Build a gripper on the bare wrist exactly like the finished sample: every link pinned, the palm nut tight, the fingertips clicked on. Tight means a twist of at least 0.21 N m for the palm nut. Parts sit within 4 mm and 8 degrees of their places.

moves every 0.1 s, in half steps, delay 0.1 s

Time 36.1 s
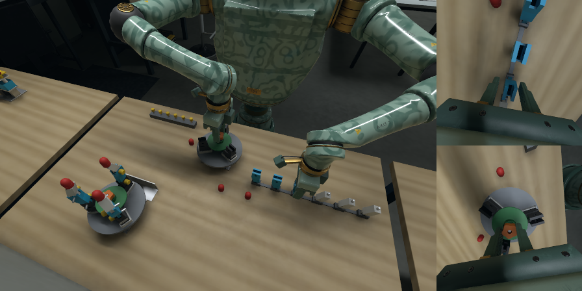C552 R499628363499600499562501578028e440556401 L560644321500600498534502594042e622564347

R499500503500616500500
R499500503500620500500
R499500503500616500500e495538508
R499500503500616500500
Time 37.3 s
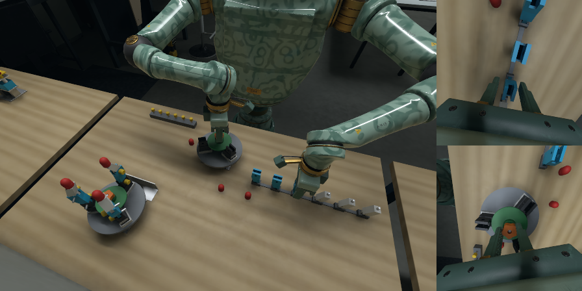C552 R499628363499600500479500402028e440577405 L560644321500600498534502594042e622564347

R501500502500590500500
R501500502500542500500
hold
hold
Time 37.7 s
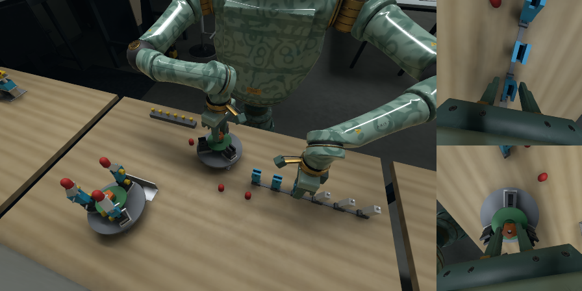C552 R499628363500600500442500419028e441579405 L560644321500600498534502594042e622564347

R498500501500452500512
R498500501500404500500
R498500501500388500500
R500498500500384500500
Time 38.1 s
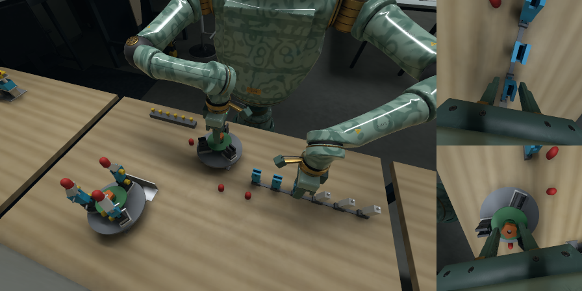C552 R499628363500600500495500400040e440574404 L560644321501600498534502594042e622564347

R500498500500388500500
R501498502500388500500
R501498502500388500500
R500498500500386500500
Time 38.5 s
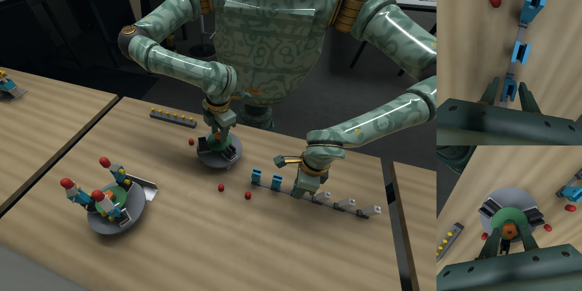C552 R499628363499600500573501431040e439566402 L560644321500600498534502594042e622564347

R500498500500386500500
R500498500500386500500
R501500502500386500500
R501500502500388500500
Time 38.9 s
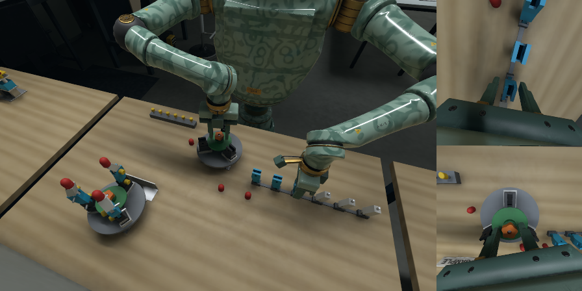C552 R499628363499600500599501511040e440559401 L560644321500600498534502594042e622564347

R500498500500386500500
R500498500500388500500
R500498500502386499500
R500498500502388499500
